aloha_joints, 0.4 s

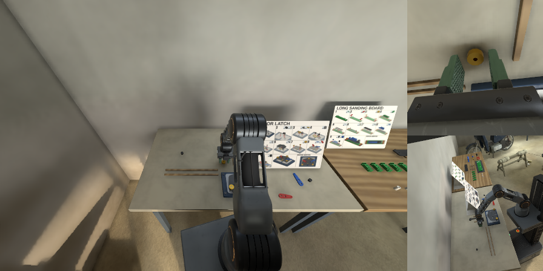R joints 15 45 101 0 34 0, 510 -121 893, 0 0 -100, -25 -97 0, 40. Torso joints 582. Base. Camera 20 145 1615, 71 -19 -68, -26 -97 0
[0.263, 0.793, 1.758, -0.003, 0.587, -0.002, 0.42, 0.582, 0.000, 0.000, 0.000]

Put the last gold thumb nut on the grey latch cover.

[0.263, 0.819, 1.747, -0.003, 0.571, 0.000, 0.42, 0.582, 0.000, 0.000, 0.000]
